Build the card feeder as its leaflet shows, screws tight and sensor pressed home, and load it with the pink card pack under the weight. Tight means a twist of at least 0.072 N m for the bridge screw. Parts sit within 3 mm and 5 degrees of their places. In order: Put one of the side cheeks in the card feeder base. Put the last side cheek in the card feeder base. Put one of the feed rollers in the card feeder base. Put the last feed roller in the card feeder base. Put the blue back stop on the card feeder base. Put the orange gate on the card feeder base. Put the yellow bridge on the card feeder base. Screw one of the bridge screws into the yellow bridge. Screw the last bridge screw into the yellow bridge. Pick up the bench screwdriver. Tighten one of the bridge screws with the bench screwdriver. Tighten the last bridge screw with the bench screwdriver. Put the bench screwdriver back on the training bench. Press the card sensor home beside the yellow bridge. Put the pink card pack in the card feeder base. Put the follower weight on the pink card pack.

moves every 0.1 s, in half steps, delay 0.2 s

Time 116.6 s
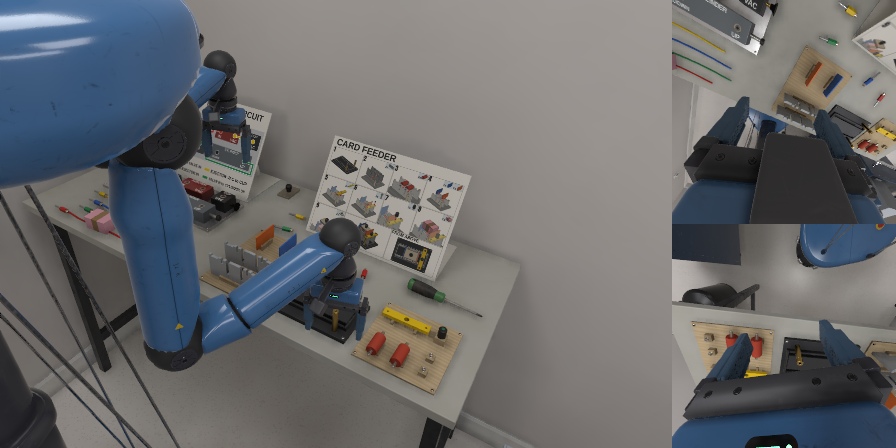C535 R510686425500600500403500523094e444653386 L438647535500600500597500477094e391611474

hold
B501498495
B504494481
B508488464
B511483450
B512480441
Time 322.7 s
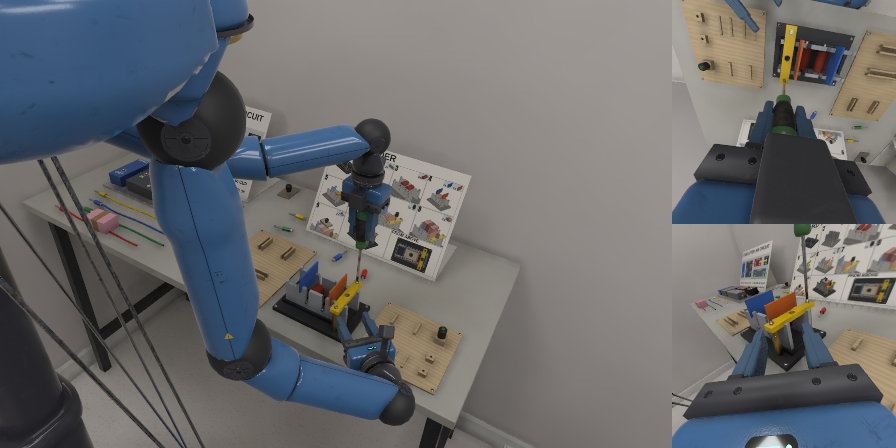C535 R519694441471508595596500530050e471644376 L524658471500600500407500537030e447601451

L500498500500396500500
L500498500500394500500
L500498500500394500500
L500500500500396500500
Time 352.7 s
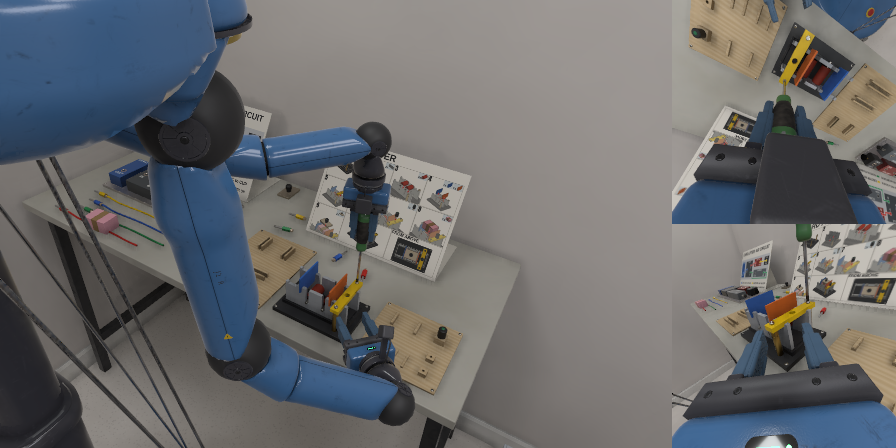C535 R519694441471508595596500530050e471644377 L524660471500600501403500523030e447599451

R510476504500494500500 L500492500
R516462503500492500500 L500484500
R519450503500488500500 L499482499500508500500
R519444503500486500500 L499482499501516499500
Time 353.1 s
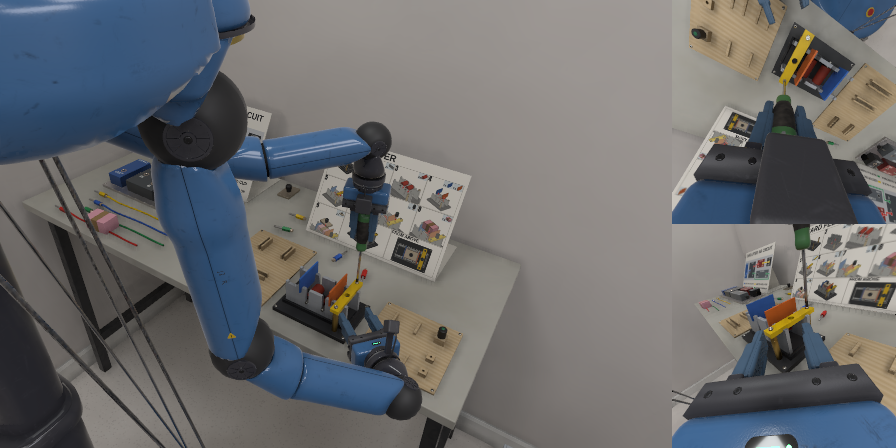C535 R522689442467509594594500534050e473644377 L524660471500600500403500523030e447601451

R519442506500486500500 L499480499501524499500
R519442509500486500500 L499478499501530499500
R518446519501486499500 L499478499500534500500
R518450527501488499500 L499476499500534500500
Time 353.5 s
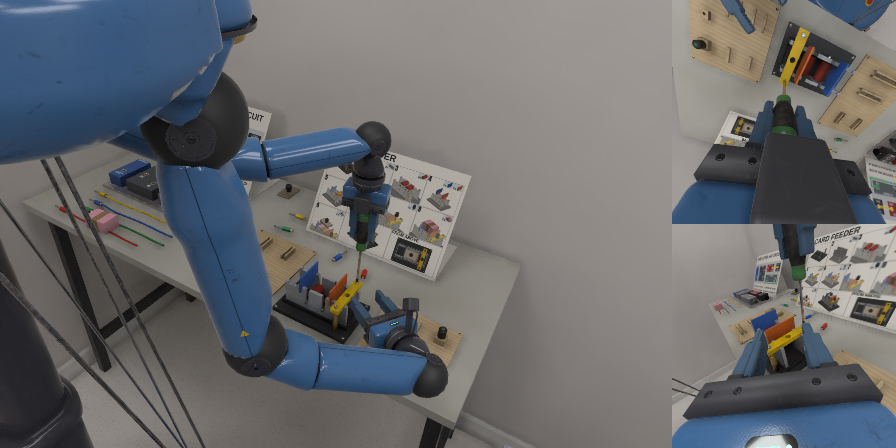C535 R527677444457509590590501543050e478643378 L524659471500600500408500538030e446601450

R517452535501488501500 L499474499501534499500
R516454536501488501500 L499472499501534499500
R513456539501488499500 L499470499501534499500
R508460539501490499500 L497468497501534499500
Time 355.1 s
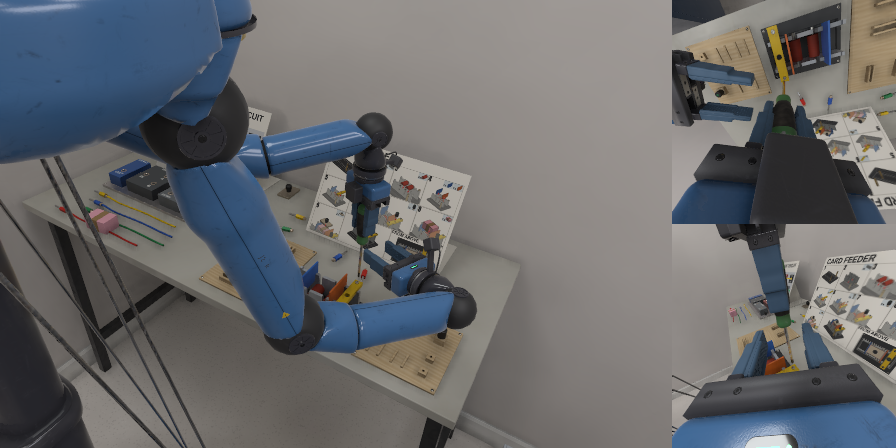C535 R531661462444509582583500556050e491640385 L524655471500600500444500583030e447601451

hold
L500500500
hold
hold
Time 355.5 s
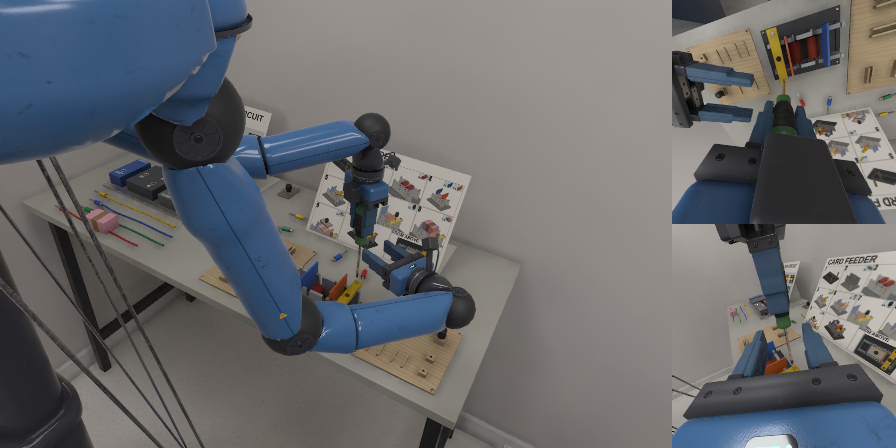C535 R530660461444509582583500556050e490640385 L523655471500600500444500583030e446601450

hold
hold
hold
R500498500
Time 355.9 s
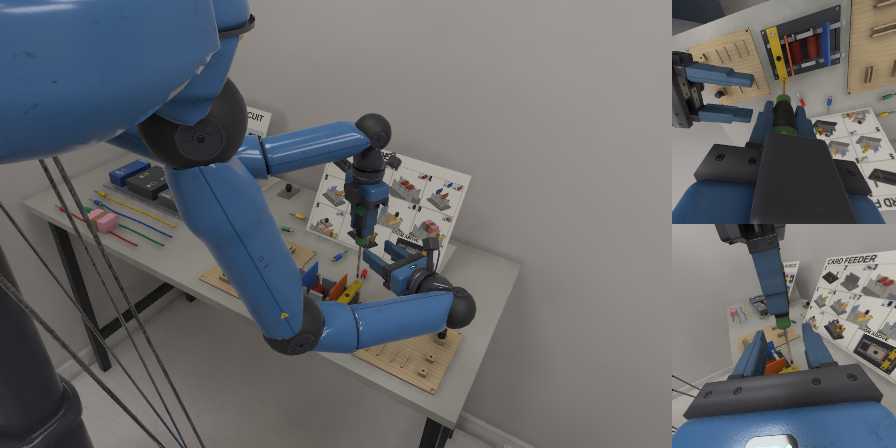C535 R531661461444509582583500556050e490640385 L523655471500600500444500583030e446601450

hold
R499500501
R496500504
R491500510
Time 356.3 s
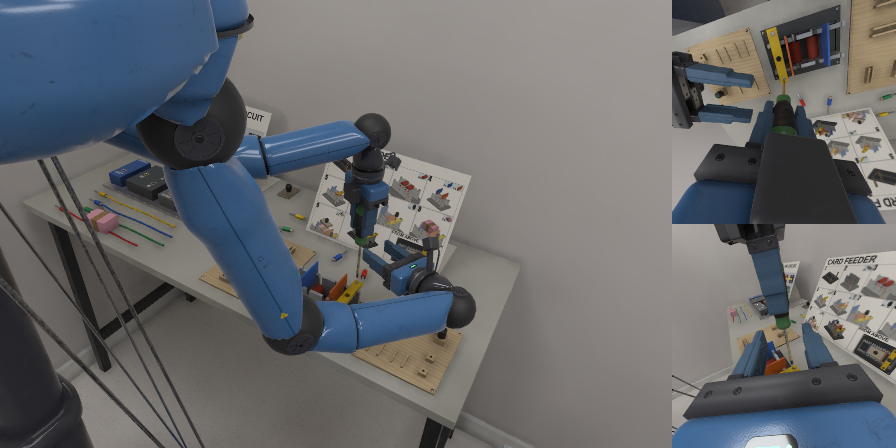C535 R531661462444509582583500556050e490640385 L523655471500600500444500583030e446601450

R485500516
R479500524
R473502532
R473502535
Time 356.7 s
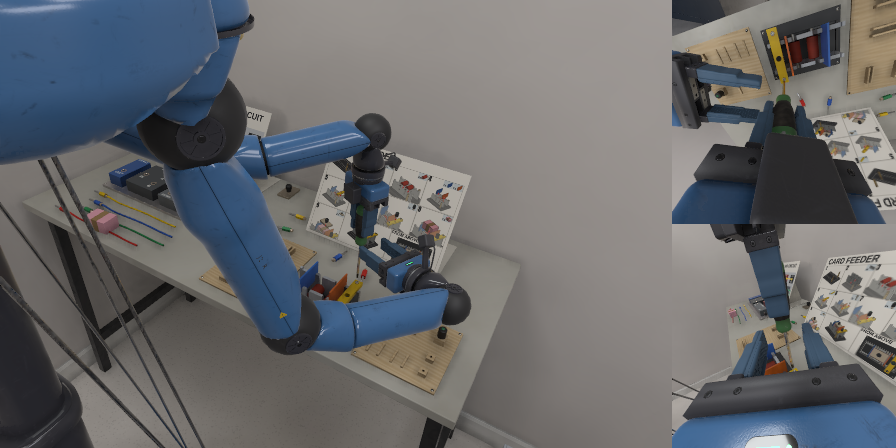C535 R528661465444509582583500556050e489640386 L523655471500600500444500583030e446601450

R476502532
R481500524
R488498516
R495498509
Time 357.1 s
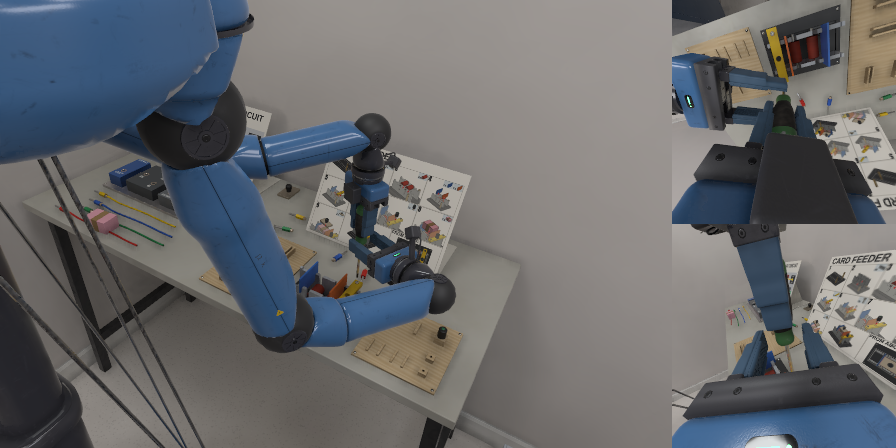C535 R523661472444509582582500557050e486640387 L523655471500600500444500583030e446601450

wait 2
R499498499500500500460
R499498499500500500460
R500500500500500500460
R500500500
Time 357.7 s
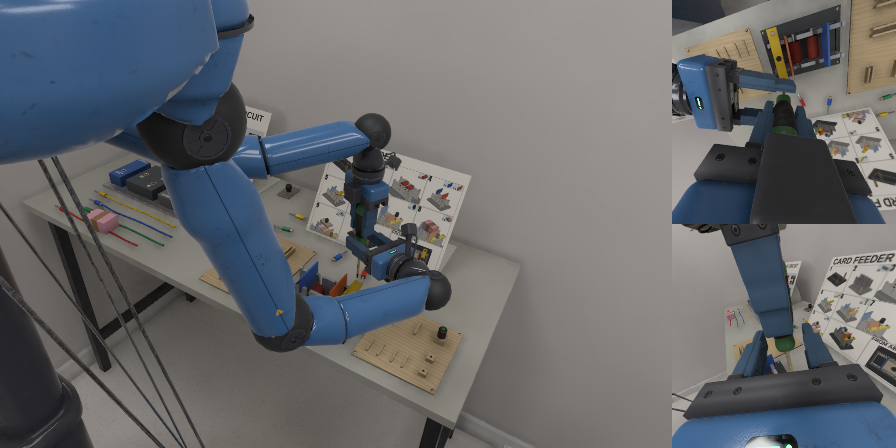C535 R522661473444509582583500556050e486641387 L523655471500600500444500583030e446601450

R500498500500500500460
R499498499500500500472
hold
hold
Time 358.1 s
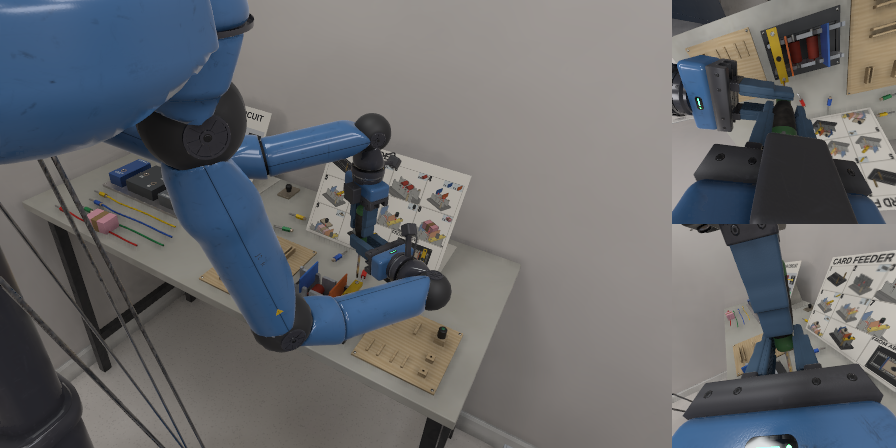C535 R522661473444509582583500556027e486640387 L523655471500600500444500583030e446601450

hold
hold
L500500500500498500526
hold
hold
L500500500501500499500
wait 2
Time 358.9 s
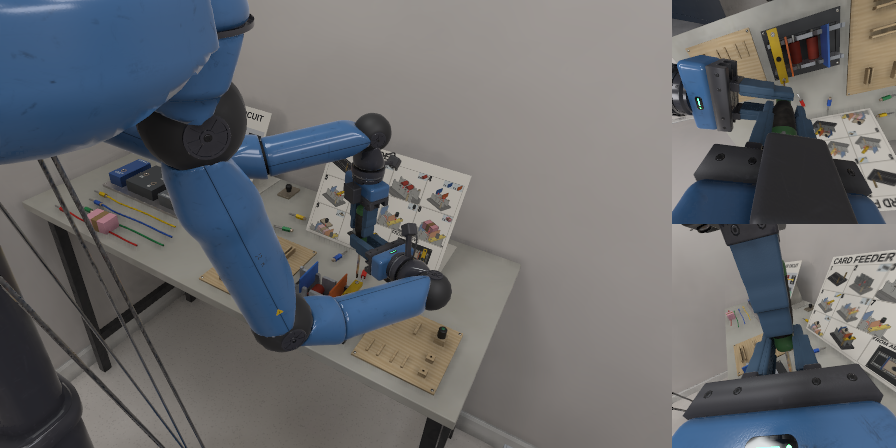C535 R522661473444509582582500557027e486640387 L523655471500600500444500583044e446601450

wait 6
L500498500
L501498501
hold
hold
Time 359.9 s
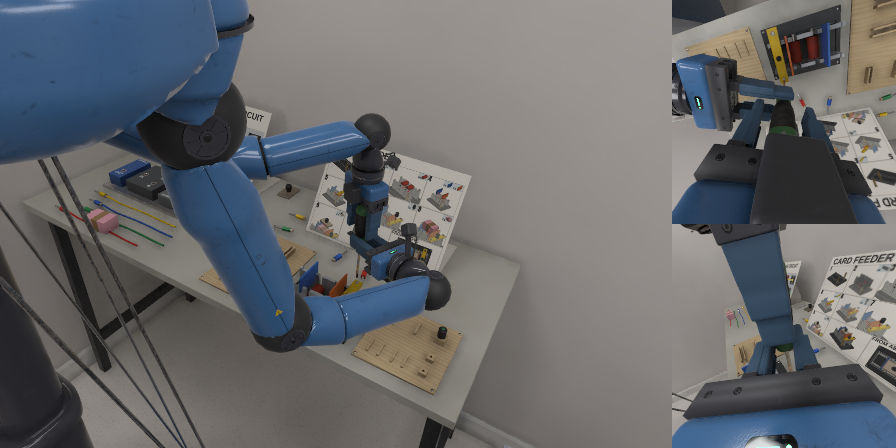C535 R522661473444509582583500556027e486641387 L523655471500600501443500582056e446601450

hold
L491498492
L479496484
L462496474
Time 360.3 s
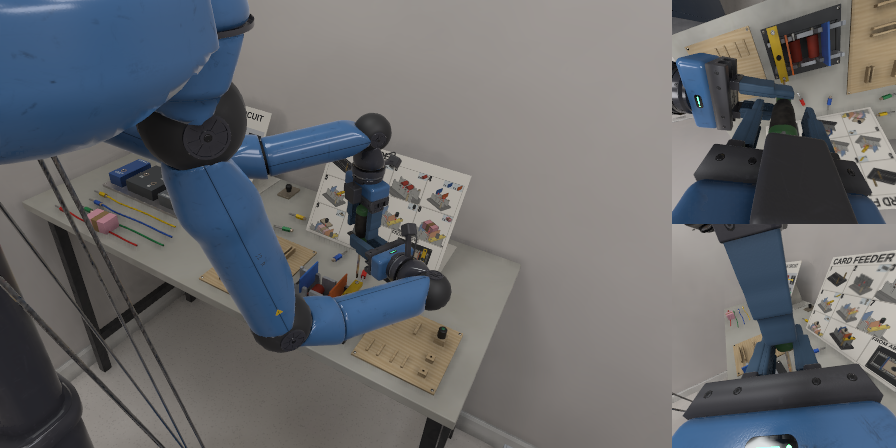C535 R522661473444509582583500556027e486641387 L523655471500600501443500582056e446602450

L443498470500498500516
L426512487500488500500
L414526511499476501500
R501502499499500499500 L410538531499468501500
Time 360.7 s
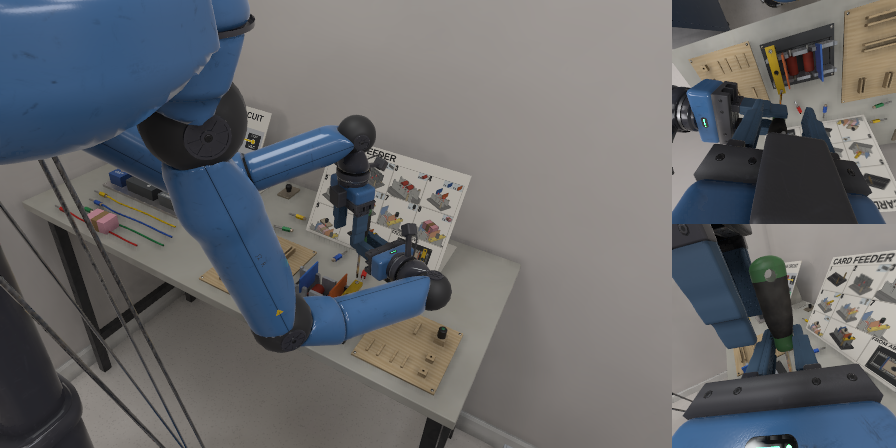C535 R522661473444509582583500556027e486641387 L512655466501600501440500580056e436615447

R504504498497498494500 L410544543499466501500
R507506495494496492500 L410544546499464501500
R511510491489496488500 L412544544500464500500
R512514487487496485500 L411544541501464501500
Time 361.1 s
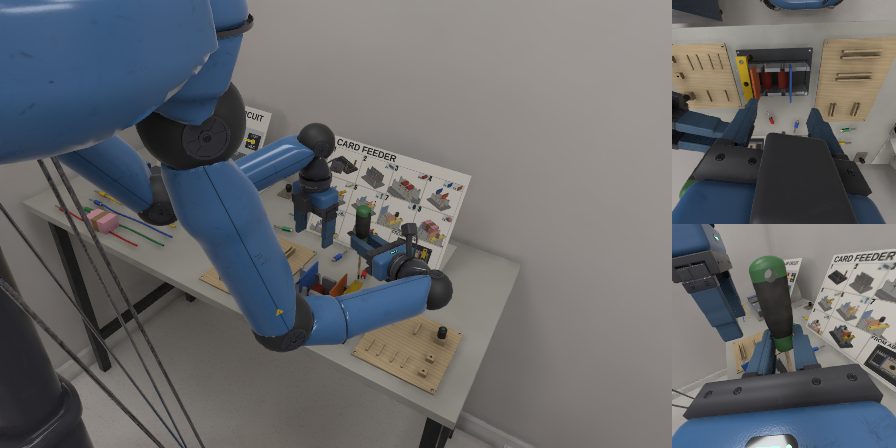C535 R523662473443513581582499558027e487640388 L492664474501600500422501563072e420628448

R513516482485496484500 L410542540500464503500
R516518482484494482500 L407536540500466500500
R518518484482494481500 L406530539500468500500
R516518485482494481500 L403520536501470501500
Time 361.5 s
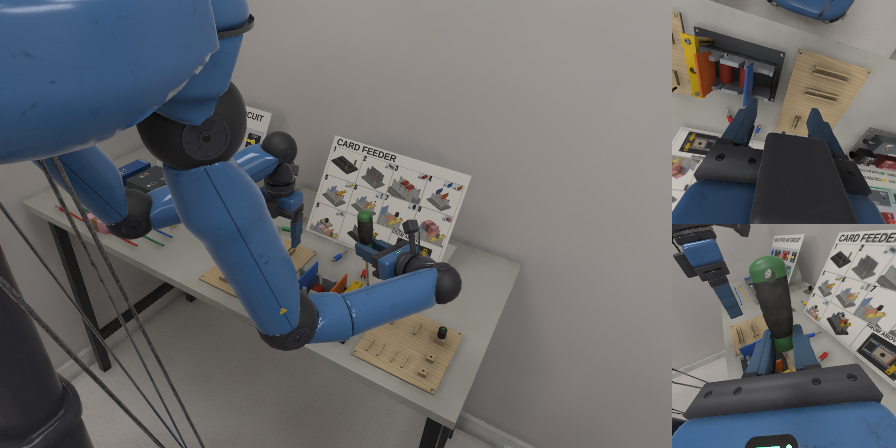C535 R526666469443529577579496561027e489640388 L472673483501600500408501539072e404636448

R516518485484494482500 L400512536501472501500
R518516484484494482500 L397506533499472501500
R519518482482494481500 L397504531499474501500
R519516482484494482500 L398506532501474501500
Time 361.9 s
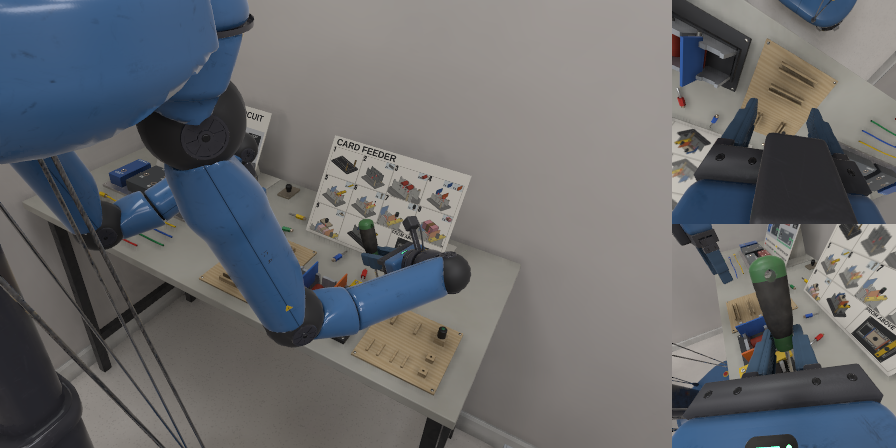C535 R530670466445546569576493565027e491639389 L450676491501600500402501518072e390641444

R518514484484494482500 L398508535501474501500
R518516484482494481500 L398508535500474503500
R519518482482494481500 L397506533500472503500
R520516483484494482500 L396506535501472501500
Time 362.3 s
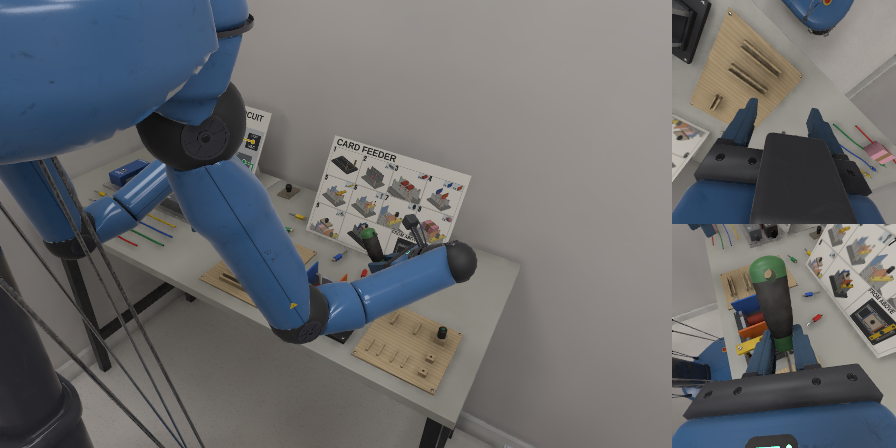C535 R534674462449562560571492569027e493638390 L428678499500600500400500497072e379643440

R520514483484494482500 L397508536500474500500
R520516481482496481500 L397506536500474500500
R519516482482496481500 L397506536501474501500
R519516482484494482500 L397506536500472503500
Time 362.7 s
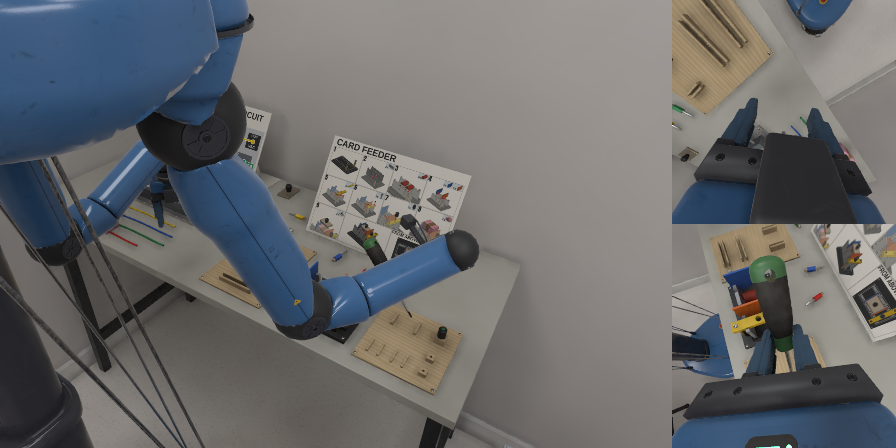C535 R539677458457576549567491573027e494638391 L405679506501600500403501477072e374644436

R519514482484494482500 L397506533500472503500
R520514481484494482500 L398506521501474501500
R522514482482494481500 L395506505501474501500
R522514482482494481500 L392506497500472503500
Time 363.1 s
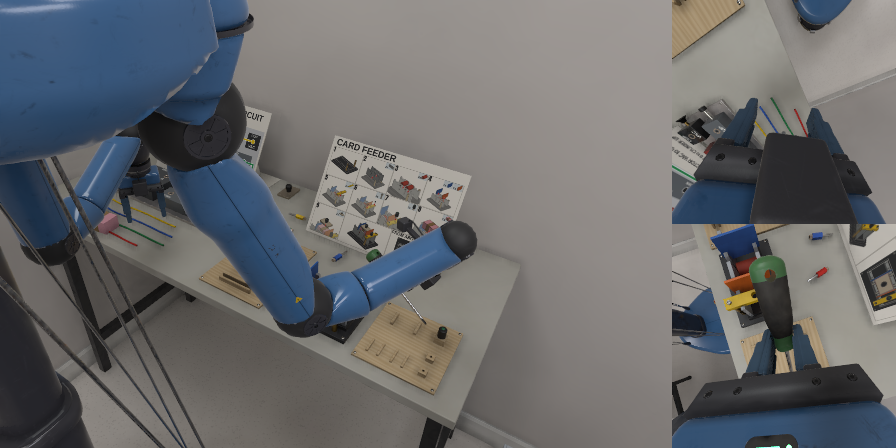C535 R543681454466586537563492577027e494637393 L383681513501600500410501457072e372644436

R520514481484494482500 L392508494500472503500
R520514481484494482500 L391508493500472503500
R519512482482494481500 L391508493500472503500
R519512482482494481500 L391508493500474500500
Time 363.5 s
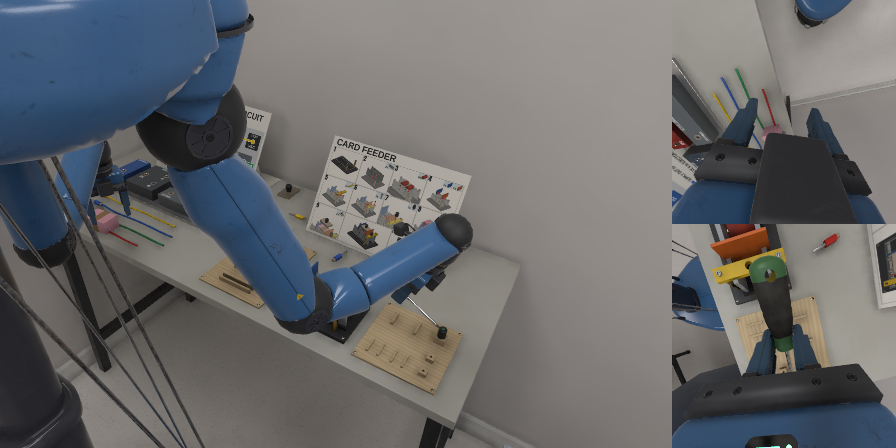C535 R548684450477594524558494581027e494637394 L359682511500600500421500438072e371644435

R519512482484494482500 L392508494500474500500
R522510482484494482500 L392508494500472503500
R522510482484496482500 L395508494500474503500
R519510485487496485500 L408506495499476501500
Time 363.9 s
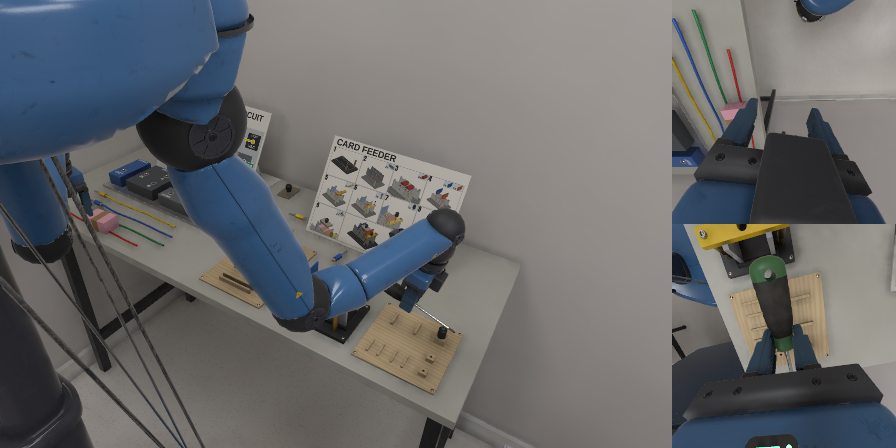C535 R552687446489599510554497584027e493637395 L335684509500600500436501423072e368643439

R515508487488496486500 L425504497499480501500
R510506492492496490500 L448502498500488503500
R504504496496498496500 L469500499500494503500
R503502497497500497500 L487500499
